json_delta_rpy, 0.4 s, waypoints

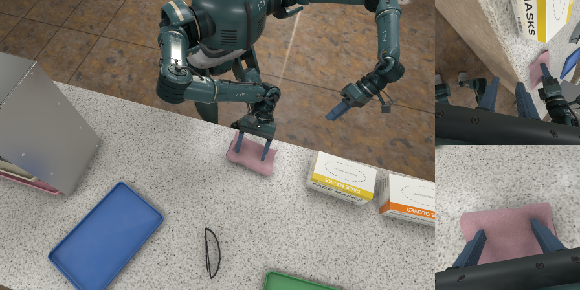R 494 -173 28, 45 -48 -75, -72 -69 1, 78. L 529 114 95, -1 -66 -75, -1 -75 66, 29. Camera 806 -447 891, -40 19 -89, 46 89 -1

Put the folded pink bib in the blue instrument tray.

{"right": {"position": {"x": -16.4, "y": 15.3, "z": -12.5}, "rotation": {"roll": 0.0, "pitch": -0.1, "yaw": 1.5}}}
